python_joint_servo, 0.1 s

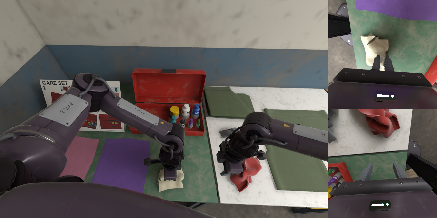R joints 83 42 -110 113 -69 -14 54, 381 -157 131, 0 0 -100, -97 -26 0, 60. L joints 72 21 -114 107 -64 -25 99, 310 52 62, 0 0 -100, 97 26 0, 11. Torso joints 853. Base. Head 17 52. Camera 128 21 757, 59 18 -79, 30 -96 0
right.servo_j([1.449, 0.737, -1.918, 1.968, -1.207, -0.251, 0.939])
right.gripper.move(0.060)
left.servo_j([1.265, 0.368, -1.998, 1.867, -1.125, -0.432, 1.728])
left.gripper.move(0.011)
torso.move(0.853)
base.move(0.000, 0.000, 0.000)
head.move(0.300, 0.902)

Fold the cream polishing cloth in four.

left.servo_j([1.268, 0.383, -1.995, 1.812, -1.100, -0.404, 1.658])
left.gripper.move(0.006)
head.move(0.301, 0.902)
